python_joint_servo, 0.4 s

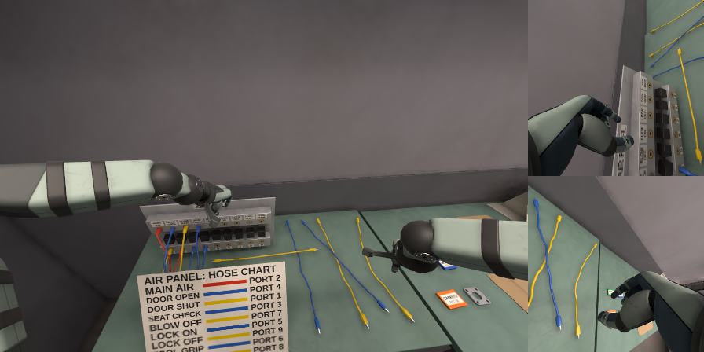R joints 143 36 21 124 59 19 5, 464 -352 1078, -6 -18 -98, 88 -48 3, 17, tips 13 19 105, 13 60 105, 5 37 62, -9 34 55. L joints 146 36 39 115 40 3 -50, 535 191 1178, 17 20 -97, -88 48 -5, 17, tips 13 -19 104, 13 -60 105, 5 -37 62, -8 -33 55. Torso joints 847. Base. Camera 142 9 1598, 81 9 -58, 11 -99 0
right.servo_j([2.500, 0.631, 0.373, 2.164, 1.024, 0.330, 0.096])
right.gripper.move(0.017)
right.move_thumb(0.013, 0.019, 0.105)
right.move_index(0.013, 0.060, 0.105)
right.move_middle(0.005, 0.037, 0.062)
right.move_ring(-0.009, 0.034, 0.055)
left.servo_j([2.551, 0.634, 0.688, 2.009, 0.698, 0.057, -0.865])
left.gripper.move(0.017)
left.move_thumb(0.013, -0.019, 0.104)
left.move_index(0.013, -0.060, 0.105)
left.move_middle(0.005, -0.037, 0.062)
left.move_ring(-0.008, -0.033, 0.055)
torso.move(0.847)
base.move(0.000, 0.000, 0.000)

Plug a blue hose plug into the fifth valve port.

right.servo_j([2.306, 0.638, 0.336, 2.090, 1.007, 0.431, 0.245])
right.gripper.move(0.016)
left.gripper.move(0.016)
left.move_thumb(0.013, -0.018, 0.104)
left.move_index(0.012, -0.060, 0.105)
left.move_middle(0.005, -0.036, 0.062)
